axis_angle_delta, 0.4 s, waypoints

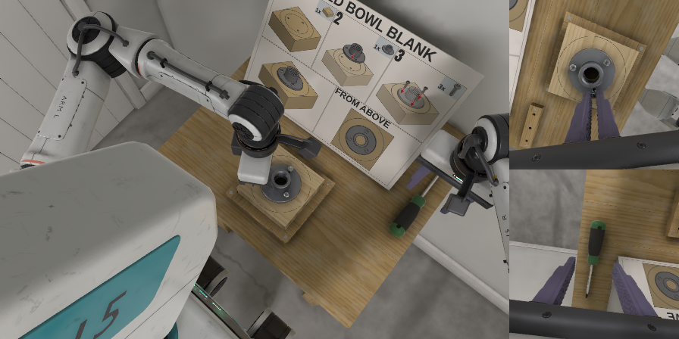R 546 -188 907, 0 0 -100, 0 100 0, 64. L 379 85 889, 0 0 -100, -87 -50 0, 9. Base. Camera 196 -101 1641, 23 25 -94, 65 -76 -5

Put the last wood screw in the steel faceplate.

right position: 0.0 0.0 0.0
left position: 0.2 0.0 -0.3; rotation: -0.79 -0.51 0.33 0.2; gripper: 0.0
base: 0.0 0.0 0.0
